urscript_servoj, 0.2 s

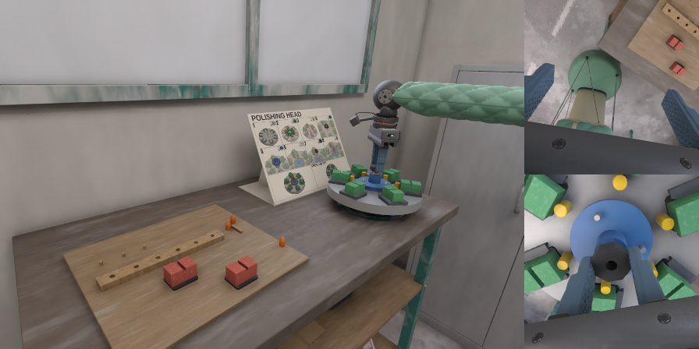R joints 89 117 -89 108 90 -90 -36, 345 -864 135, 0 0 -100, 44 -90 0, 34. L joints 118 25 -80 98 -61 107 -100, 637 -24 532, 0 0 -100, 0 -100 0, 110. Torso joints 640. Camera 272 71 401, 42 -84 -33, -89 -46 4
servoj([1.5618, 2.0499, -1.5501, 1.8809, 1.5779, -1.5762, -0.6276]) # right
rq_move(176) # right
servoj([2.0560, 0.4431, -1.3925, 1.7144, -1.0633, 1.8618, -1.7537]) # left
rq_move(0) # left
set_torso([0.640])

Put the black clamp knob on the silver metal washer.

servoj([1.5641, 2.0471, -1.5562, 1.8786, 1.5762, -1.5730, -0.1474]) # right
rq_move(205) # right
servoj([2.0564, 0.4419, -1.3926, 1.7126, -1.0632, 1.8625, -1.7542]) # left
